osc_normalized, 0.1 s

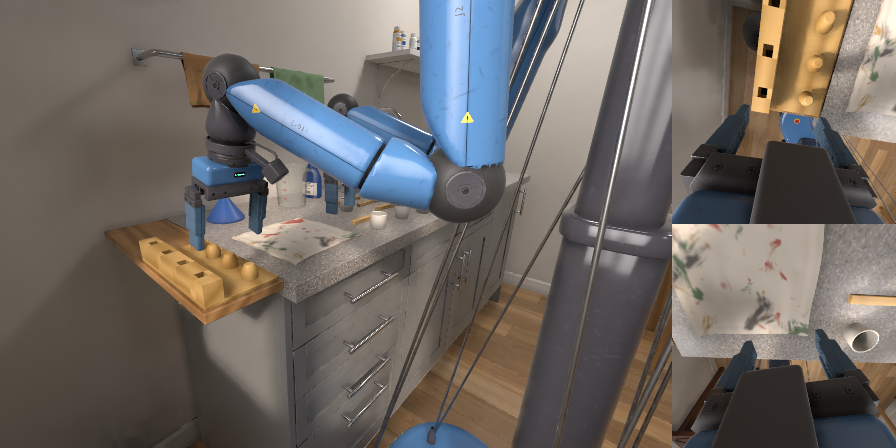R 400 -6 1003, 0 0 -100, 24 -97 0, 85. L 347 333 1027, 22 0 -98, 1 -100 0, 94. Base. Camera -110 573 1199, 64 -70 -31, -74 -68 1

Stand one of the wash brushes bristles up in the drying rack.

[0.023, -0.053, -0.003, 0.002, 0.001, 0.105, -0.72, 0.060, -0.022, 0.048, 0.001, -0.028, 0.005, -1.00, 0.000, 0.000, 0.000]
